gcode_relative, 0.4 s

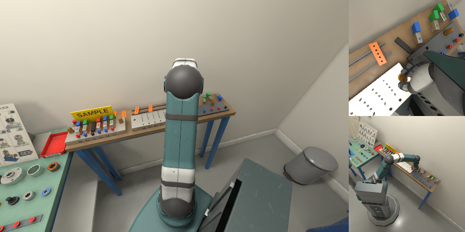R 358 -407 60, 26 54 -80, -34 -73 -60, 22, tips 14 29 124, 25 63 125, 6 68 125. Base. Head -53 44. Camera -10 107 600, 43 -57 -69, -80 -60 0

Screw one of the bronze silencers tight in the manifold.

G91 G1 X-1.7 Y2.1 Z-0.2 A-0.1 B-0.1 C-46.5 S7.3
M100 (thumb) -0.1 1.1 -0.2
M100 (middle) 0.4 -0.6 -0.9
